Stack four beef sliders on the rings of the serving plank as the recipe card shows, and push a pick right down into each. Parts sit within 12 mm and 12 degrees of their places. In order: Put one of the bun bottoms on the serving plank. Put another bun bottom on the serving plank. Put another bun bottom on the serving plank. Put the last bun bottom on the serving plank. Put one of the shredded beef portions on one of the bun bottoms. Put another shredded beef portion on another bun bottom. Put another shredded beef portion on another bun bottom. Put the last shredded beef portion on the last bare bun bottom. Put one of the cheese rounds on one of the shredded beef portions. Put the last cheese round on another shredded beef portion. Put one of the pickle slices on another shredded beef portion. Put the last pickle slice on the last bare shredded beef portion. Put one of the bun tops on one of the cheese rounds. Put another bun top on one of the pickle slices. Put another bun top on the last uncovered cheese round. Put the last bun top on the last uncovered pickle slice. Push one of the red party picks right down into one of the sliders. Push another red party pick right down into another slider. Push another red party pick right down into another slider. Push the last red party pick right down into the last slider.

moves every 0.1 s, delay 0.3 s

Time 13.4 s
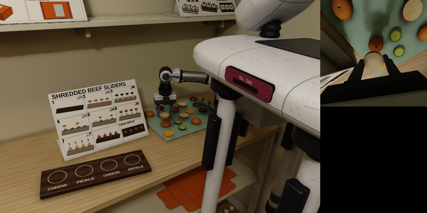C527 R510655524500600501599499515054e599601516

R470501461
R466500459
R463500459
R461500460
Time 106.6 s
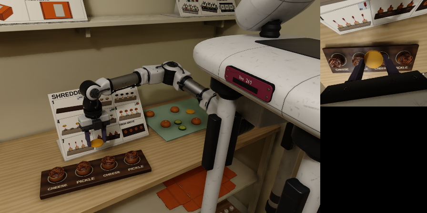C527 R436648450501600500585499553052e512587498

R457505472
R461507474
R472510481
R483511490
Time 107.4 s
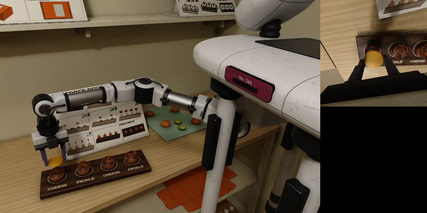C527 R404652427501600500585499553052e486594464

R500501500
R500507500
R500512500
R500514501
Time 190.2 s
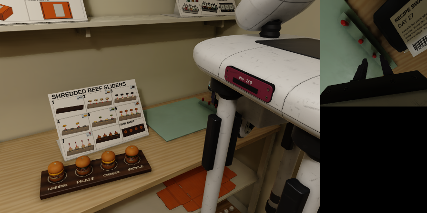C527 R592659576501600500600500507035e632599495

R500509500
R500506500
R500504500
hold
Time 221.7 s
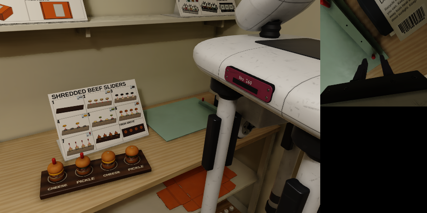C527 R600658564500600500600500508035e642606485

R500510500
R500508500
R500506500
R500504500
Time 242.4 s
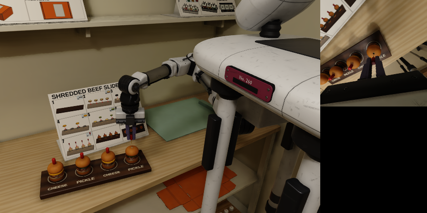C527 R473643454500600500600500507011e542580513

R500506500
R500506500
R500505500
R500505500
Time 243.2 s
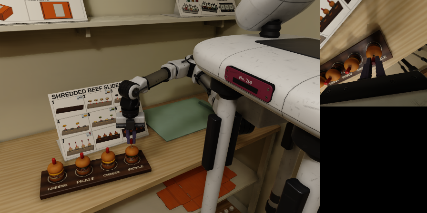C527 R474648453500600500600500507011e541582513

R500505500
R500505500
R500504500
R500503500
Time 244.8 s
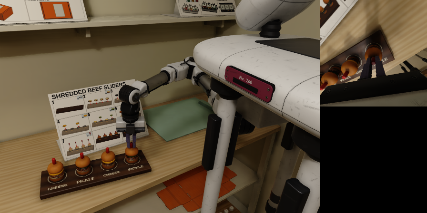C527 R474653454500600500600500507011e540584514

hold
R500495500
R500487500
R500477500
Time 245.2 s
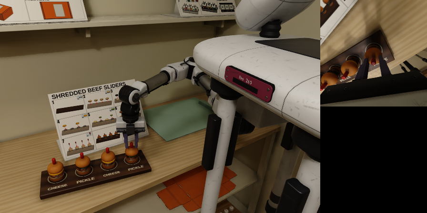C527 R474653454500600500600500507028e540584514

R500466500
R503463500500500500506
R507466498
R515474496500500500535
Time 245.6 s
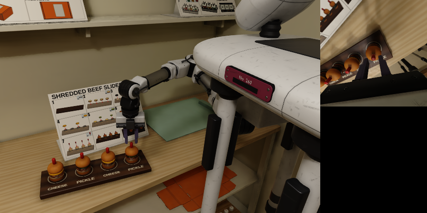C527 R474645453500600500600500507028e541582513

R523483494
R531490492500500500540
R538496490500500499540
R536500490500500499540
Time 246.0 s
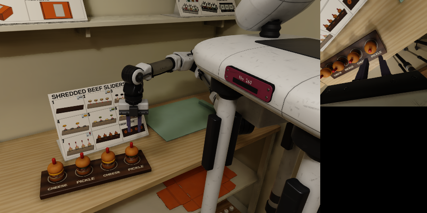C527 R478632452500600500600500507031e545575512

R527500492500500500540
R516500495500500500528
hold
R501500500
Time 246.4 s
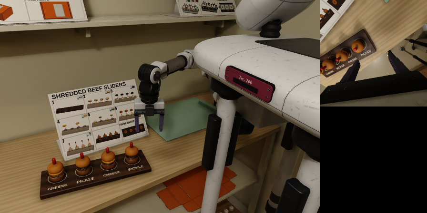C527 R493630449500600500600500507088e555573514

hold
hold
hold
hold
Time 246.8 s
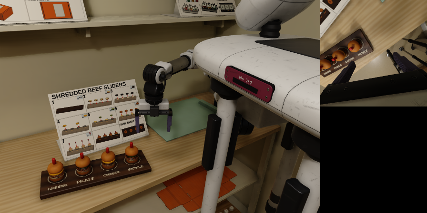C527 R496630448500600500600500507109e558573514

hold
hold
hold
hold
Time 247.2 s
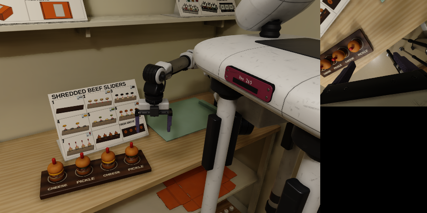C527 R496630448500600500600500507109e558573514

hold
hold
hold
hold
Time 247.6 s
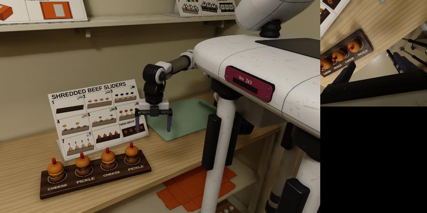C527 R496630448500600500600500507109e558573514

done
